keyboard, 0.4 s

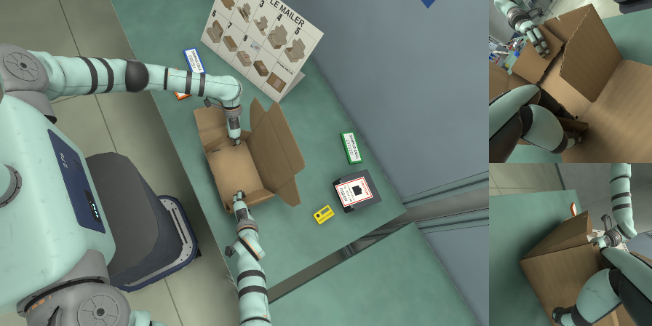R 116 936 179, 30 87 38, -40 -25 88, 41, tips 8 15 103, 18 70 103, 3 67 104. L 76 953 424, 8 100 1, -27 1 96, 0, tips 7 -31 104, 15 -39 104, 3 -44 106. Base. Camera 971, 12 94 33, 99 -12 0

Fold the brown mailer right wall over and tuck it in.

R> d7 s2 q2 x3 index 2 -7 1 middle 0 -3 -1
